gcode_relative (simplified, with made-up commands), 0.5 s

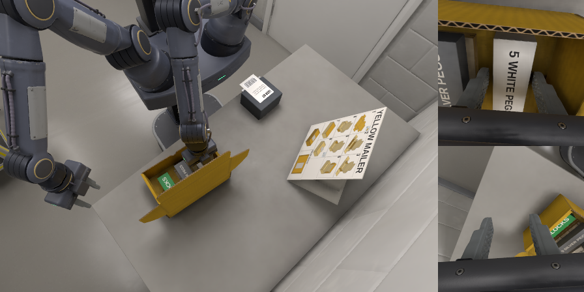R 357 -506 206, 14 9 -99, -64 77 -2, 44. L 397 -168 26, 14 0 -99, -2 100 0, 53. Base. Camera 699 -299 964, -32 21 -92, 55 83 0

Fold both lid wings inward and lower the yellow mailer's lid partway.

T2 G91 G1 X-7.8 Y6.7 Z73.7 A0.2 B0.1 C-0.8 S53.3
